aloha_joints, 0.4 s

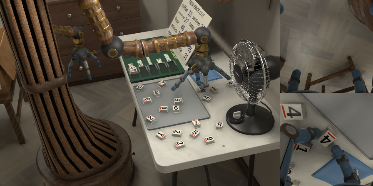R joints 4 9 15 87 -2 -96 -95, 587 -400 772, 1 0 -100, 26 97 0, 37, tips 0 -28 179, 144 0 159, 0 28 179, -146 0 157. L joints -1 -30 23 89 13 -62 65, 198 419 567, 0 0 -100, 0 -100 0, 195, tips 0 110 179, 110 0 179, 0 -110 179, -110 0 179. Torso joints 509. Base. Camera -242 -1572 1774, 31 75 -58, 90 -44 -8
[-0.023, -0.525, 0.408, 1.558, 0.226, -1.081, 1.128, 1.00, 0.000, 0.110, 0.179, 0.110, 0.000, 0.179, 0.000, -0.110, 0.179, -0.110, 0.000, 0.179, 0.078, 0.165, 0.266, 1.520, -0.043, -1.668, -1.650, 0.19, 0.000, -0.028, 0.179, 0.144, 0.000, 0.159, 0.000, 0.028, 0.179, -0.146, 0.000, 0.157, 0.509, 0.000, 0.000, 0.000]

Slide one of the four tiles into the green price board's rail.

[-0.023, -0.524, 0.408, 1.558, 0.226, -1.081, 1.128, 1.00, 0.000, 0.110, 0.179, 0.110, 0.000, 0.179, 0.000, -0.110, 0.179, -0.110, 0.000, 0.179, 0.078, 0.150, 0.266, 1.508, -0.034, -1.624, -1.650, 0.19, 0.000, -0.028, 0.179, 0.146, 0.000, 0.158, 0.000, 0.029, 0.179, -0.146, 0.000, 0.158, 0.509, 0.000, 0.000, 0.000]
